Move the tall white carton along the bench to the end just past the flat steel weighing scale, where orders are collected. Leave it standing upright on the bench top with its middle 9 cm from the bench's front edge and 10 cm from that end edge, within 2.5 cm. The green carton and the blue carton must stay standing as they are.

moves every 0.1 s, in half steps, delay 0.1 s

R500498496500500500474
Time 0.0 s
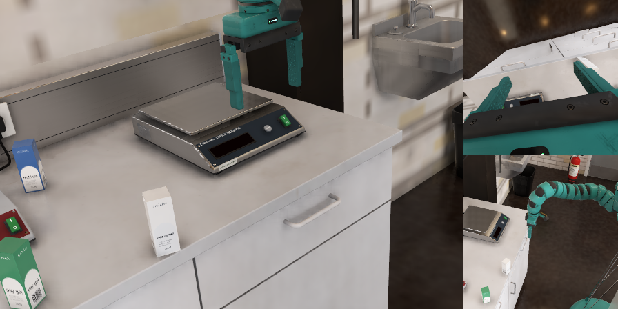C526 R506572449501600500423500436110e560515447

R490498505504496504500
R477498518509490507500
R462498531515484513500
R447500538517480517500
R441500539520478521500
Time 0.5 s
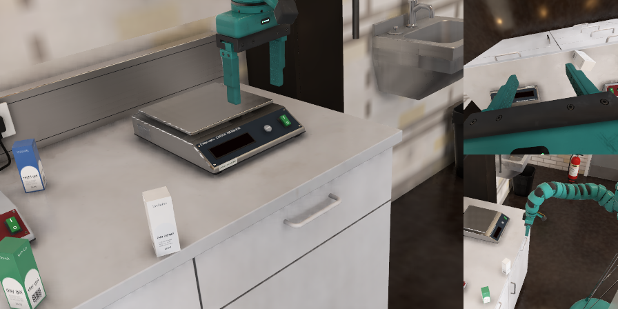C526 R502572453496600505427500432084e560514446

R441498537520476521500
R442498528520474523500
R442498524518474523500
R443500518516474525500
R441500511514472525500
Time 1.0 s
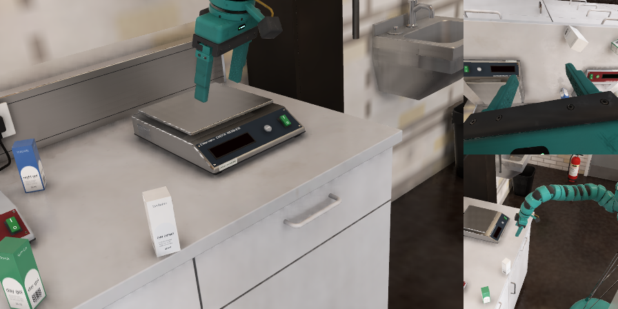C526 R485572463474595518445501416084e558516445

R444504502512470525500
R450508496510470523500
R453512490508470523500
R455518485508470521500e482620475
R456524479506468522500e486608473
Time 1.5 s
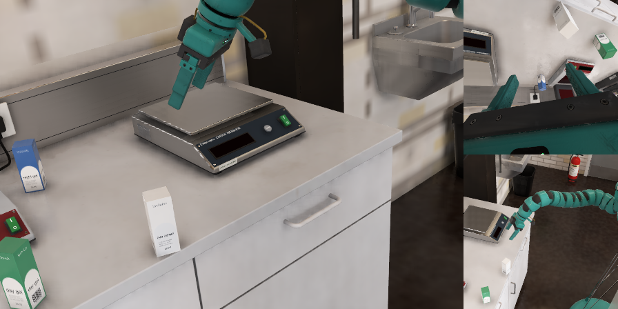C526 R473574463451586516468500405084e558529446

R458534473506466522500e490596475
R466542469504466520500e494584480
R471540464503466518500e494576478
R479552461501466514500e490580477
R483562457499466512500e489580481
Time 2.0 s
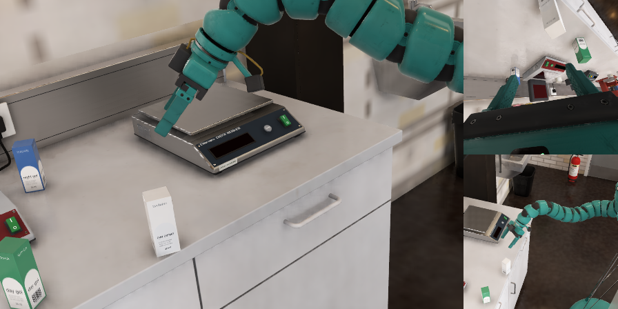C526 R464583456435576502498500400084e555552440

R485570457499466510500e491574491
R489578459500464506500e497558508
R492566469500470504500
R496554478500478502500
R501532486500488502500
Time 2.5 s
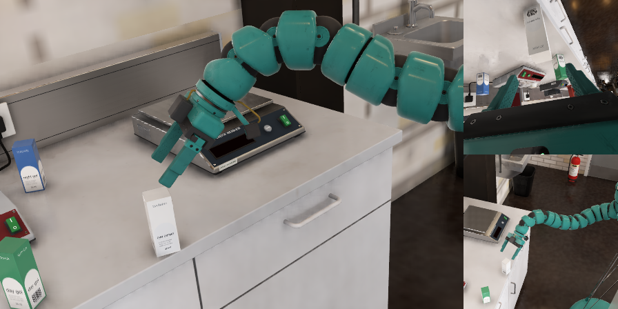C526 R460600448433572483525500403084e553568439

R502510494
hold
hold
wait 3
R502498496
hold
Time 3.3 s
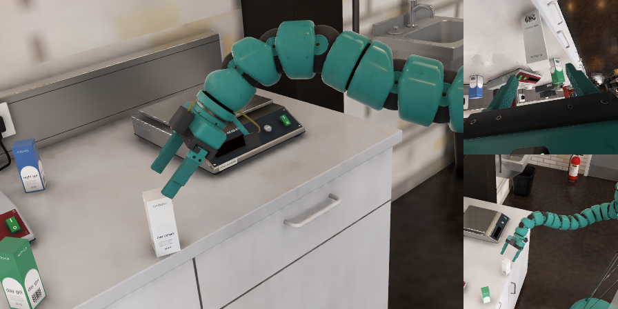C526 R460604446434572479530501405084e554570440

R500498496
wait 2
R500500496500500500492
R496510496
R492524497
R486540495500498500500
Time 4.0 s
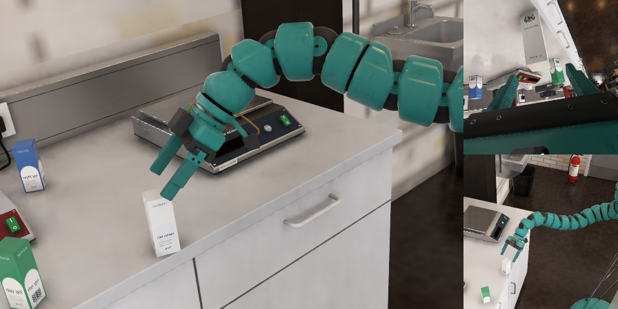C526 R459605446433572479530501405084e554570440

R481548491
R479544494
R481540491
R485534493
R489528493500500502500
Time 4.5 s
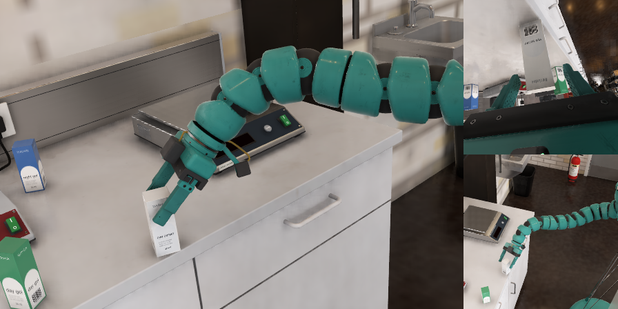C526 R455617445434572478531500405076e551571443

R492518495
R496510498
R498502498
hold
hold
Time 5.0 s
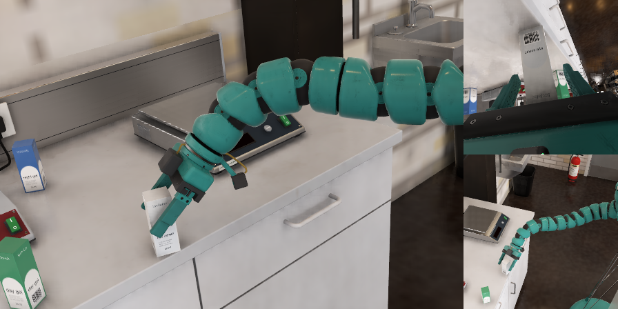C526 R453621445433571478531500405076e550573443

hold
R500498498500500500460
R500498498500500500460
R502498496500500500460
R502498496500500500460
R500498498500500500460
R500498498500500500490
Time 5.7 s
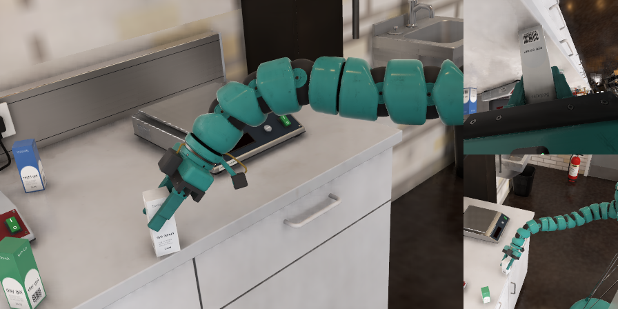C526 R453621444433571478531500405038e550573443

R500498498500500500490
R502498498500500500490
hold
R504488498
R506474496
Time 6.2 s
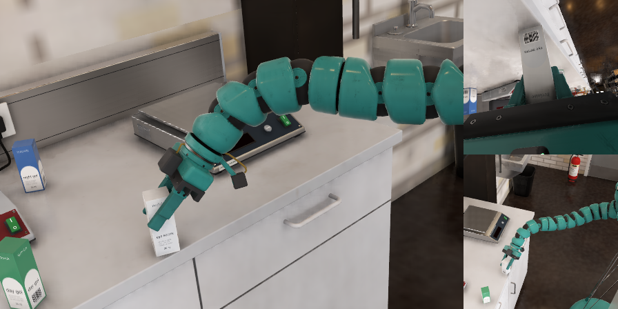C526 R453621444433571478531500405037e550573443

R519456489
R533446485
R537452483
R533466485500500500500
R521486490
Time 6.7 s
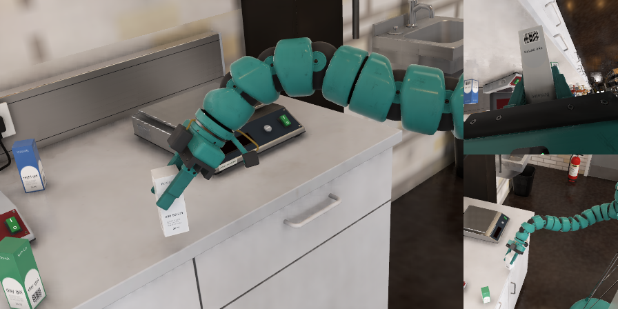C526 R460609442433571479531500405037e554573438

hold
hold
hold
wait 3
R502500496
hold
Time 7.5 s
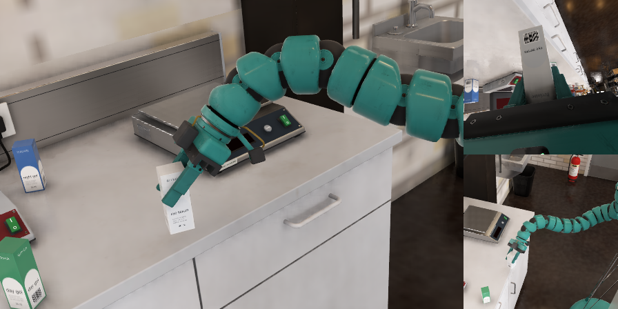C526 R461609442433571479531500405037e555574435

hold
R500498496
hold
hold
R517498517500504500500e504516494
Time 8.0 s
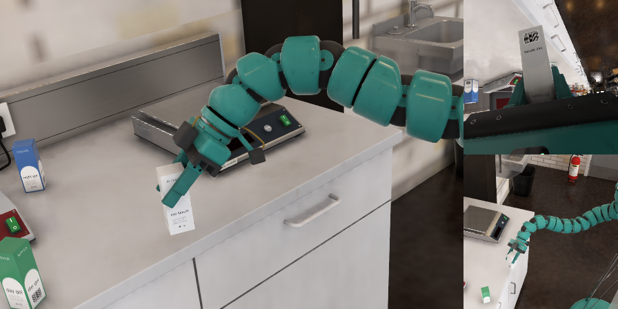C526 R461609442433571478531500405037e555574435

R535498539500510500500e509528487
R555500564500514500500
R568500579502516500500
R573500587502518500500
R571500587500520500500
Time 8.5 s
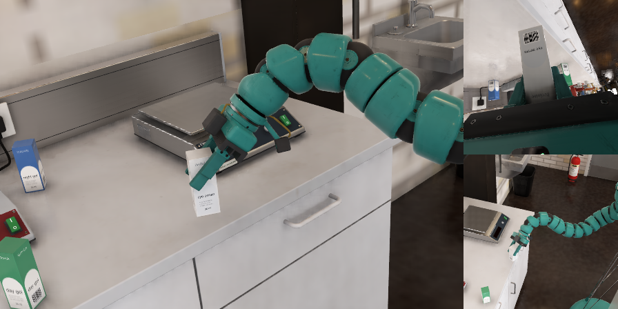C526 R474608456431571486521501402037e559580432

R571500587500520498500
R573500587500520498500
R573496589502520500500
R573500585500518500500
R573502587500518498500
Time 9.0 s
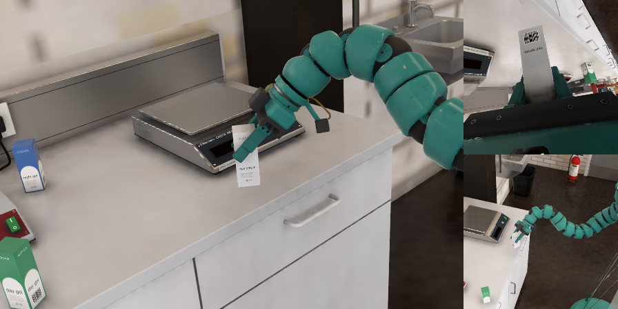C526 R493609478429571498503500400037e567584438

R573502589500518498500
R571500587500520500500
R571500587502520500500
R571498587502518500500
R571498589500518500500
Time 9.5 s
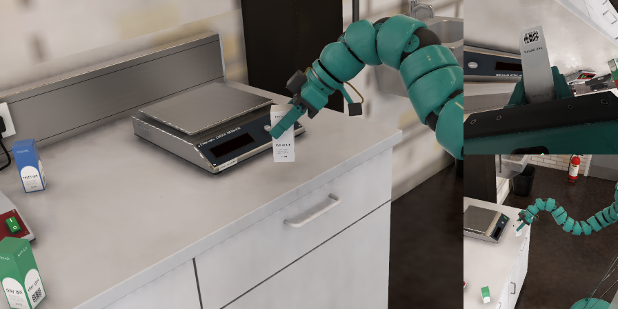C526 R512609502430571510487501401037e577587449

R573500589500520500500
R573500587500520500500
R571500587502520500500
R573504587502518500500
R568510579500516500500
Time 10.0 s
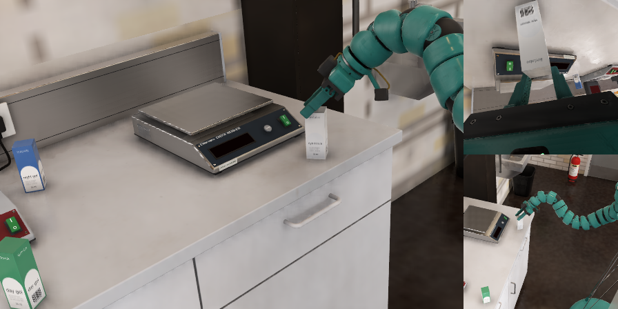C526 R528610523433571520471500404036e590587463

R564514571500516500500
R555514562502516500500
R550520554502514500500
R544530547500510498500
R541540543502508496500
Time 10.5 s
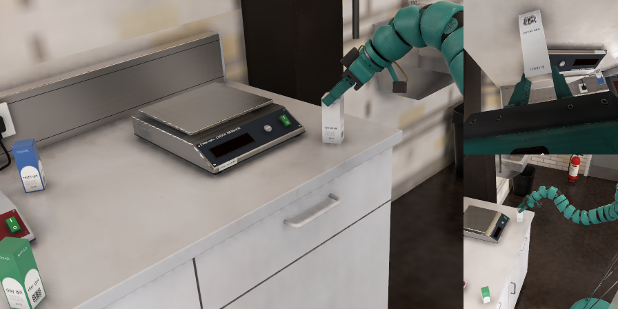C526 R544611541435570529458499409036e602586474

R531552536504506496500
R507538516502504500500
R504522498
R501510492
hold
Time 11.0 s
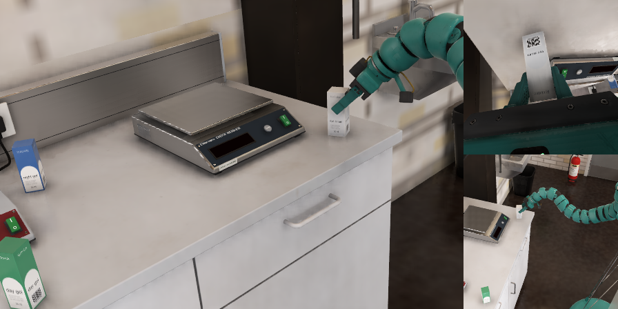C526 R550620548437571533454501411037e607589476

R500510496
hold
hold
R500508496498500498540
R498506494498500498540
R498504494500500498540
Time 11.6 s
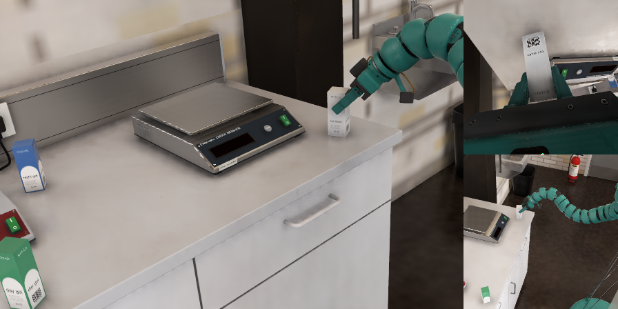C526 R550620548437571532454500411037e607589476

R498502494500500500540
R498498496500500500535
R502492496
R506486494
R511476491498500498500
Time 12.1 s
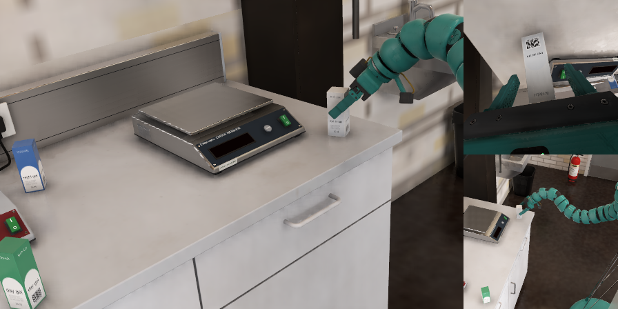C526 R550620548438571532454500411080e607589476

R521458484496500494500
R531438480495498490500
R535422479493500486500
R535422479491500483500e494428521
R527436484491498483500
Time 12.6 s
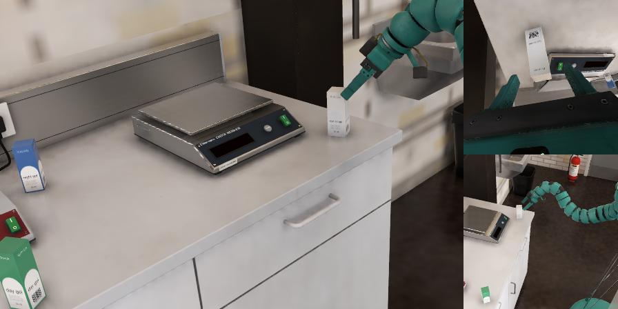C526 R557606544443577530454500411080e607583477

R517464489491498487500
R510484495
hold
hold
hold
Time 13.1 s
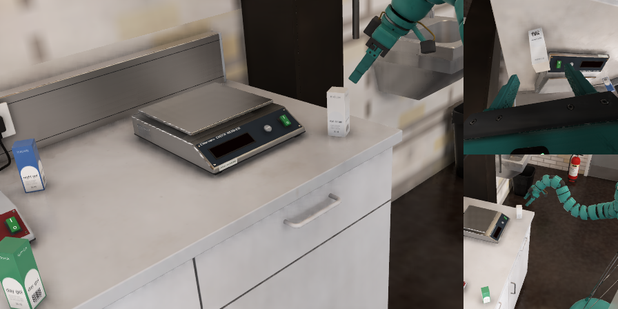C526 R561599542449582526455500411080e606572479

hold
hold
hold
hold
hold
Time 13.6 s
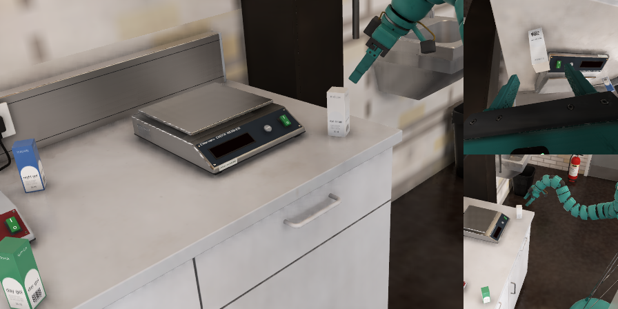C526 R561599542449582526455500411080e606572479

hold
hold
hold
hold
hold
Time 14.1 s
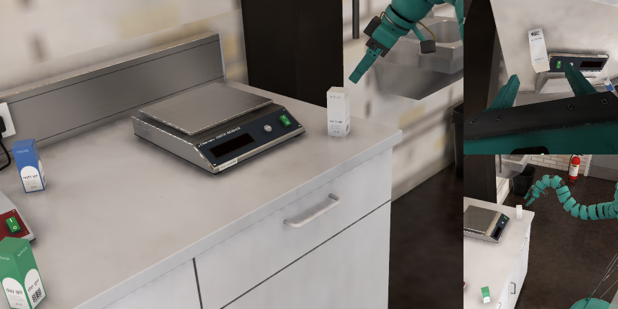C526 R561599542449582526455500411080e606572479

done
